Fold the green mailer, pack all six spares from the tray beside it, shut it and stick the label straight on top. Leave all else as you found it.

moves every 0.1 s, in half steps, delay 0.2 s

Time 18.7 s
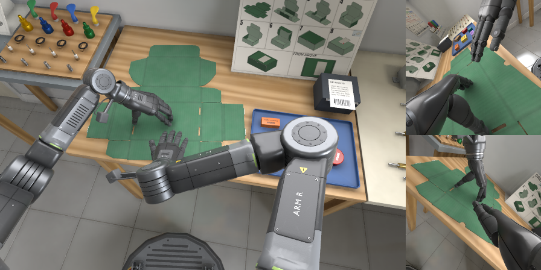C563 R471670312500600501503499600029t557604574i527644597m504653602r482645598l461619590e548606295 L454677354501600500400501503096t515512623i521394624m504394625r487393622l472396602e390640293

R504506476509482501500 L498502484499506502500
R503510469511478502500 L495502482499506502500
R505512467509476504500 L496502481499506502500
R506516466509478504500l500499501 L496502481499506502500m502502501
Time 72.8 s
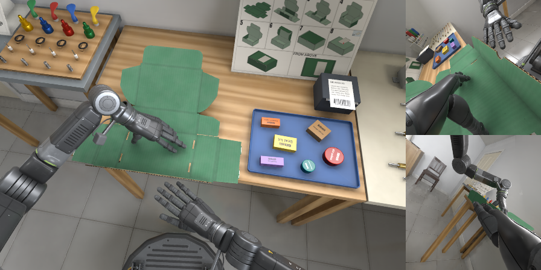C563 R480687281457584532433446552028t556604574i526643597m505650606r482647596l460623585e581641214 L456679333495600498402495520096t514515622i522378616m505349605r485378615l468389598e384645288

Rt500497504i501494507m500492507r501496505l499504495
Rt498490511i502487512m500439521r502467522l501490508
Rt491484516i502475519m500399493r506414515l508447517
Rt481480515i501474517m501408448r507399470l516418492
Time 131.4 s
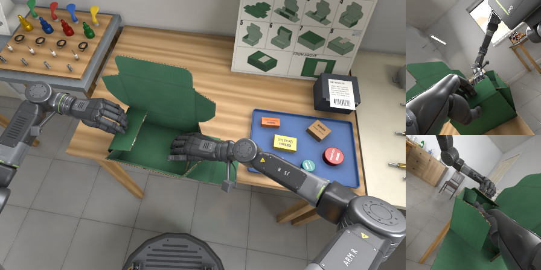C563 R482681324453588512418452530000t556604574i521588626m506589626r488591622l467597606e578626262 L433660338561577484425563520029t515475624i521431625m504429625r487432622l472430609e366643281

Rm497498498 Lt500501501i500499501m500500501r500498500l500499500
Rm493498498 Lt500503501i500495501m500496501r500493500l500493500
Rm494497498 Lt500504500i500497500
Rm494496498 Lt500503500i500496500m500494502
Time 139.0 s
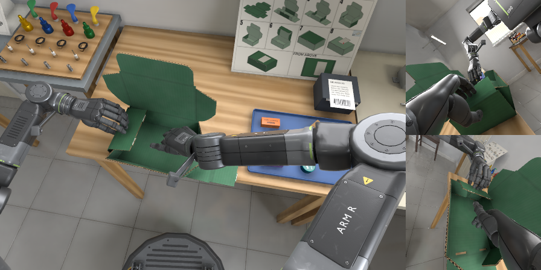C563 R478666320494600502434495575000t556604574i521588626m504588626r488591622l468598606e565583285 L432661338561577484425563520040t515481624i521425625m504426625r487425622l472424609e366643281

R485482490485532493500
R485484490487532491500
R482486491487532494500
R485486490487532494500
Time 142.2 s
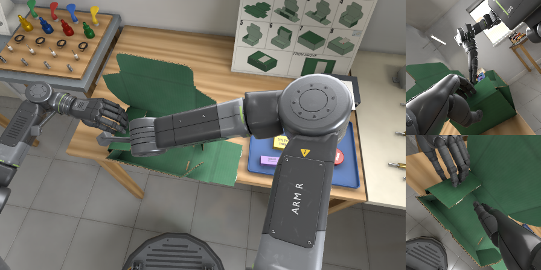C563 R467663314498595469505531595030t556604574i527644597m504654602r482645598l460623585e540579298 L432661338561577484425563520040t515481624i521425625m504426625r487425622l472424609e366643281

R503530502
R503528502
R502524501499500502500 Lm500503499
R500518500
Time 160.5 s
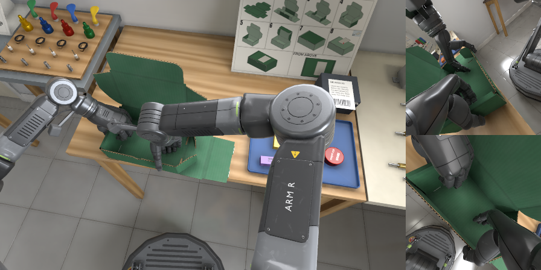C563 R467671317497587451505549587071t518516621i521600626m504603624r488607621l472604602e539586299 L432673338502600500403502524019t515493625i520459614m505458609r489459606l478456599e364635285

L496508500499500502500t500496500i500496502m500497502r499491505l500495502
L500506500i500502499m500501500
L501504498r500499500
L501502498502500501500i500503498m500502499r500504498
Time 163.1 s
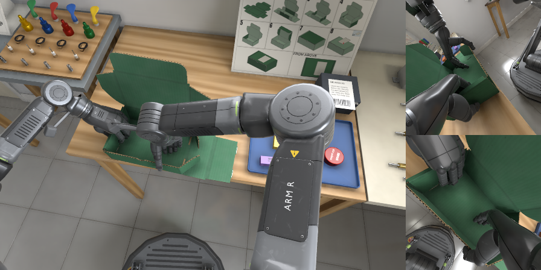C563 R468671317497587451507549587070t518515621i519600626m502602624r488607621l472604602e539586299 L428676339506600498403506524004t516463623i522445624m505444623r488443620l473442610e363636284

Lt502482493i498508497m500504498r500501500
Lt501487496i499505498m500502499
L507496497502502501500t501491497i500503499m500501499
Lt501493498e498492503
L506500499502500504500t500495499m500501500
L506500499501500506500t500496499
L506502499501500506500i499502499m499500500r500499500
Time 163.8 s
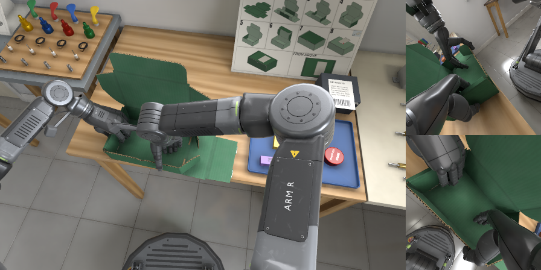C563 R468671317497587451507549587070t518516621i520600626m502602624r488607621l472604602e539586299 L429676338505600499403505524006t515465623i521444624m504444623r488443621l473442610e363635284

L504502498502500504500t500496499i499501500
L504502498m500499500r500499501
Lt500497499i501500500m500498501r500499501
Lt500496499i500501499m500499501l500502500
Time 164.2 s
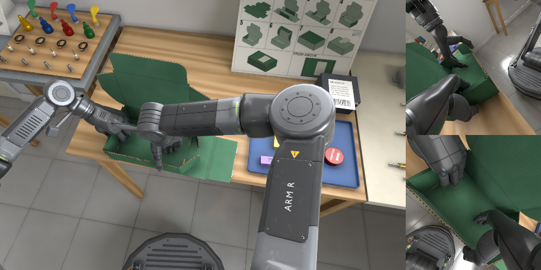C563 R468671317497587451507549587071t518515621i520600625m502602624r488607621l472604602e539586299 L429676338502600500403502524007t515466624i520444624m504443623r488443621l473442610e363635285

Lm500500501r500501500
Li500502500
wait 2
R500502496494498501500
R499502497492498502500
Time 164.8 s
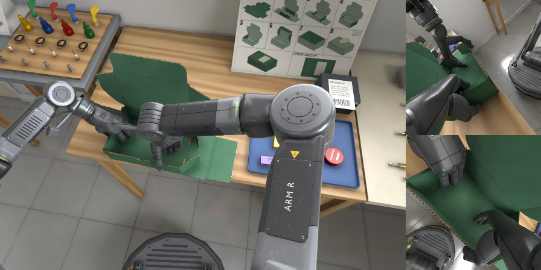C563 R468671317497587452507549587070t518515621i520600626m502602624r488607621l472604602e539586299 L429676338502600500403502524007t515466624i521444624m504443625r488443621l473444610e363635285

R500502500487500501500
R499500502484500502500
R499500502484498502500
R500502500484498502500 Lt500496499
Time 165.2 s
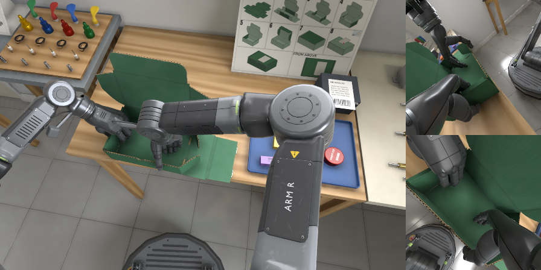C563 R468670317497585448507552585071t518515621i519600626m502602624r488607621l472604602e538587299 L429676338502600500403502524007t515466624i521444624m504443625r488443621l473444610e363635285

R500502500487498501500
R501504498489500502500
hold
Li500502499
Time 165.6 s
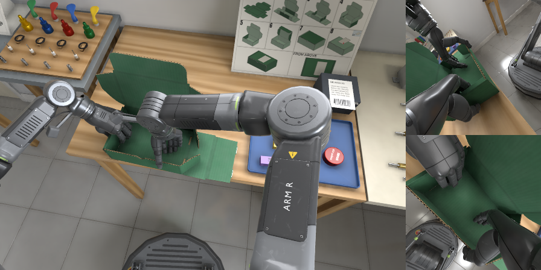C563 R468670318497581442506558581071t518515621i519599626m503602624r488606621l472604602e538588300 L429676338502600500403502524007t515466624i521444624m504443625r488443621l473444610e363635285

hold
hold
R499482487512498500500t497498503i501495500m501493501r500494500l500496502
R494462480526498500500i501490500m501487501r500488500l501492504
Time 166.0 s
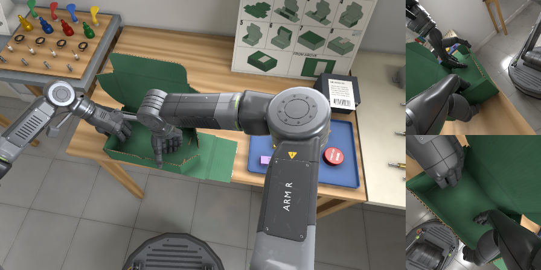C563 R468669318496581442506559581071t518515621i520599626m503602624r488606621l472604602e538588300 L429676338502600500403502524007t515466624i521445624m504443625r488443621l473444610e363635285

R487452480536496499500i501489500m501487501r500487500
R482460484538496501500t499499501i501490500m501488500r500487500e492450495
R476470489538494501500i500489500m500488500r500487500l500494503
R472474492539494502500i500489500m500488500r500488500l500490503
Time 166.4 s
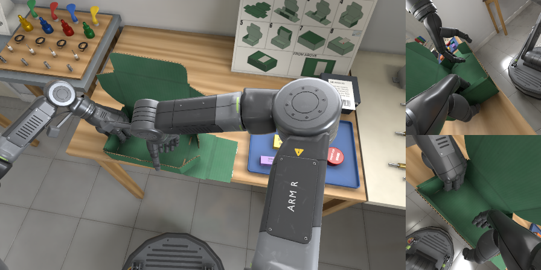C563 R465663316498592460505540592060t515512624i521587626m504588625r488591621l473597606e538580299 L429676338502600500403502524007t515466624i521445624m504443625r488443621l473444610e363635284

R470482490540494500500t500498500i500489500m500488500r500488500l500485503
R470488490540496500500i500492500r500491500l500485501
R469492492540498500500t501515498i500494499m500498499r500493500l500489500e445488507
R467494493540498500500t500501500i500497500m500498500r500499500l500501500
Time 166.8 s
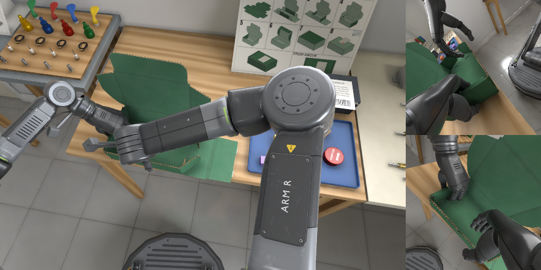C563 R459659316500599486501514599048t515511625i521573626m504573625r488576621l473581610e532575299 L429676338502600500403502524007t515466624i521444624m504443625r488443621l473444610e363635284

R466496494540498500500t500503500i500496500m500496500r500495500l500499500e441512510
R463496495539498502500t499503500l500496500e445536512 Li499503499
R463498495539498502500t500505500i500498500l500497500
R461498498539500502500t500505500l500496500e438544508
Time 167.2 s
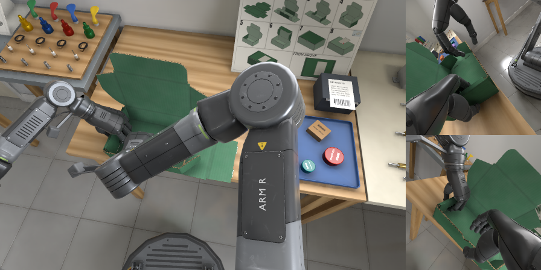C563 R452659316500599514500486599037t515517624i521569626m504569625r488570621l472576610e520577301 L429676338502600500403502524007t515466624i521444624m504443625r488443621l473444610e363635285

R460498500542500501500t500505500l500496500e439554506
R460502500542500501500i500498500m500499500e438564503
R458504499541498503500t501517496i500491498m500495499e439564499
R456502502541496503500t500502500i500501500m500500501e442562494
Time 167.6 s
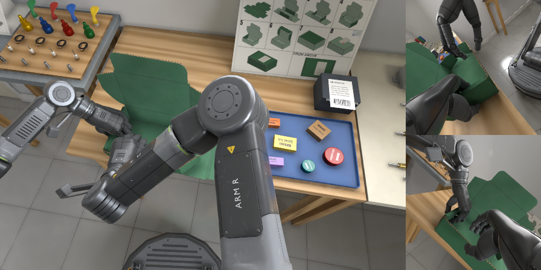C563 R444658317499592540500460592029t515524624i521568626m504568625r488569621l472571610e508587302 L429676338502600500403502524007t515466624i520445624m504443625r488443621l473444610e363635285

R455504504541494503500m500501500e447560490
R456508505539494502500i500505501e448562488
R460510507537496502500m500501500e457560486
R464512508532496502500e466556486
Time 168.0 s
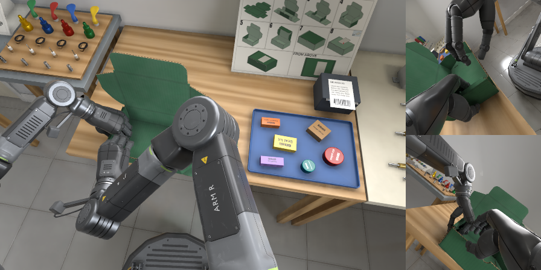C563 R435658319497577563498437577026t515527624i521568625m504568625r488569621l472571610e497598301 L429676338502600500403502524007t515466624i520445624m504443625r488443621l473444610e363635285

R471508508525496502500t500499500
R481506504518496502500e483532489
R492502502
hold
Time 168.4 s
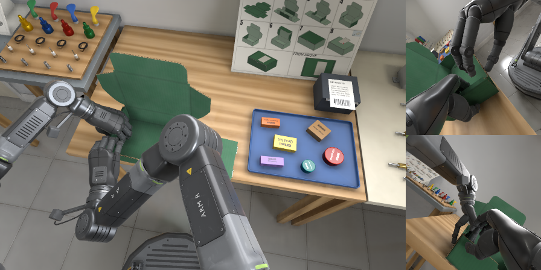C563 R428660322495565576496424565028t515525624i521568626m504568625r488569621l472571610e492607298 L429676338502600500403502524007t515466624i520445624m504443625r488443621l473444610e363635285

hold
hold
R502500501
R503502502e507516500
R503506502
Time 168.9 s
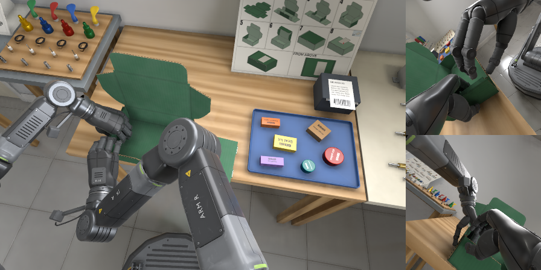C563 R428660322494564577496423564028t515525624i521568626m504568625r488569621l472571610e492608298 L429676338502600500403502524007t515466624i520445624m504443625r488443621l473444610e363635285

R504508500t500501500e514524500
R503506502t500501500
R504508500e514524497
R503508499
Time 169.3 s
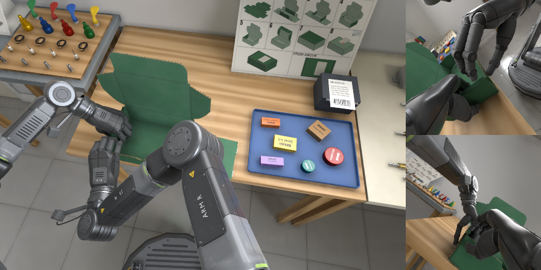C563 R428662322494564577496423564027t515526624i521568626m504568625r488569621l472571610e494612298 L429676338502600500403502524007t515466624i520445624m504443625r488443621l473444610e363635285

R503508499e512526496
R503506499
R503506499e511524498
Rt500499501
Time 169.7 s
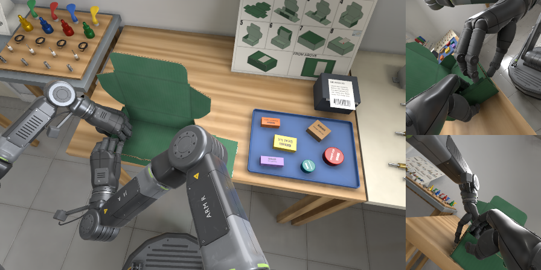C563 R429663322494564577496423564027t515526624i521569626m504568625r488569621l472571610e496616298 L429676338502600500403502524007t515466624i520445624m504443625r488443621l473444610e363635285

R503504499e510522495
hold
Rt499500500i500498499
R502502501i500497499
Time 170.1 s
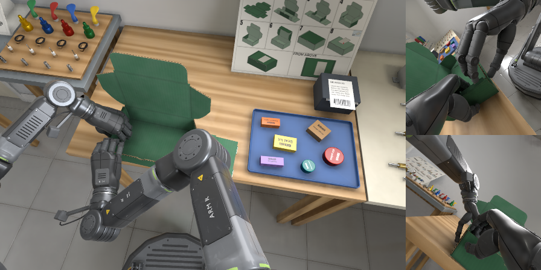C563 R429664322494564577496423564029t515525625i521570626m504568625r488569621l472571610e498619297 L429676338502600500403502524007t515466624i520445624m504443625r488443621l473444610e363635285

hold
Ri500496500
Rt499500499
R503504499i500495500e504512498
R503506499i500495499
R503508499e510522495
R502510501i500494499
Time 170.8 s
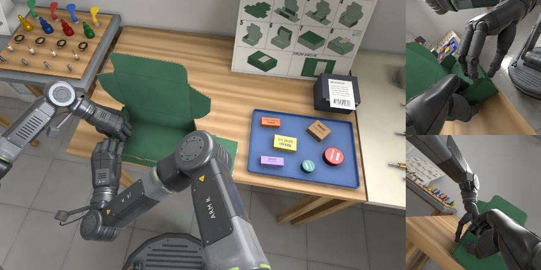C563 R429664322494563577497423563029t515525624i521570626m504568625r488569621l472571610e499621297 L429676338502600500403502524007t515466624i520445624m504443625r488443621l473444610e363635285

R502510501e512524493
R502510501i500493499
R502510501t501500500i500492499
hold
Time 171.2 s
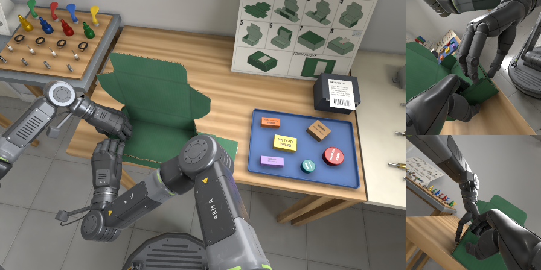C563 R429664322494563577497422563029t514525624i521571626m504568625r488569621l472571610e500624296 L429676338502600500403502524007t514466624i520445624m504443625r488443621l473444610e363635285

Ri500490498
hold
Ri500489498 Lt501497500i500502500
Lt500499500i500501500
Ri500488498 Lt500501500i500499500m500499500r500499500l500499500
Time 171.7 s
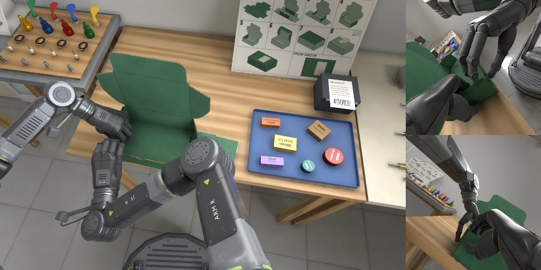C563 R429664322494563578497422563030t515525624i521571626m504568625r488569621l472571610e500624296 L429676338502600500403502524008t514466624i520445624m504443625r488443621l473444610e363635285

Li500498500m500498500r500498500l500498500
Ri500487498 Lt500502500i500498500m500497500r500497500l500497500
Lt500502500i500497500m500497500r500497500l500497500
Ri500486497 Lt500506500i500493500m500493500r500493500l500493500
Lt501511500i500487501m500488501r500490500l498485500
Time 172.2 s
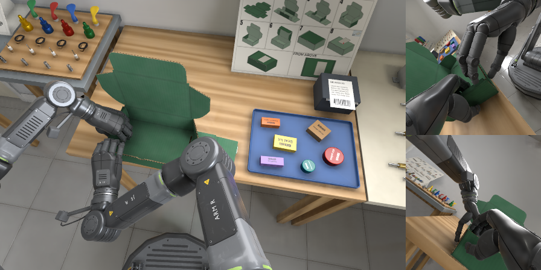C563 R429664322494563578497422563029t515525624i521571626m504568625r488569621l472571610e500624296 L429676338502600500403502524013t514469624i520442624m504440625r488440621l473441610e363635285

Ri499485496 Lt501515500i500483501m500485501r500486500l500485500
Rt499500500 Lt501512500i501486500m500487500r500489500l500485500
Ri499485496 Li501491500r500490500l501490499
Ri500485496 L500498500499500502500
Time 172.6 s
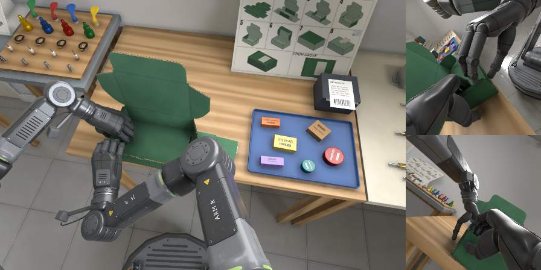C563 R429664323494563578497422563030t515525624i521570626m504568625r488569621l472571610e500624296 L429676338502600500403502524043t515483624i520425625m504424625r488426621l472424610e363635285

Ri500484496 Lm500499500
Rt500501500
hold
Rt500502501i499483496 L502494501
L503488502501500498500
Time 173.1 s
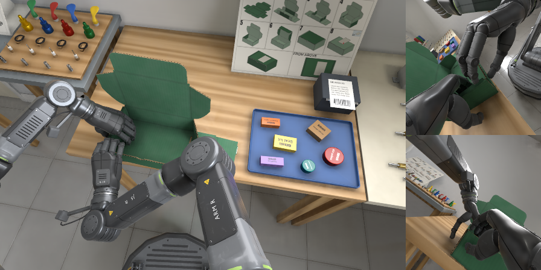C563 R429664323494563578497422563030t515524624i521570626m504568625r488569621l472571610e500624296 L429676338501600500403502524050t515486624i521421625m504421625r488420621l473418609e363635285

L502484504499500497500
L502484504
Rt500502499i500482495 L502486504
L502486504
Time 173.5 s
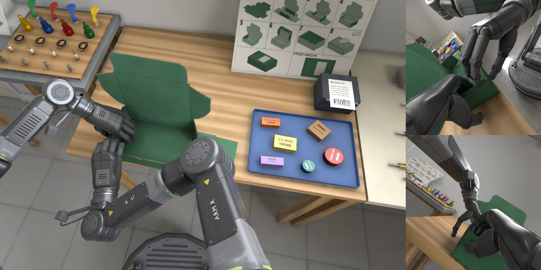C563 R429664322494563578497422563029t515525625i521570626m504568625r488569621l472571610e500624296 L429674339503600499403503524050t515486624i521421625m504421625r488420621l473418609e363634285

hold
Ri499481495
hold
Rt499502499
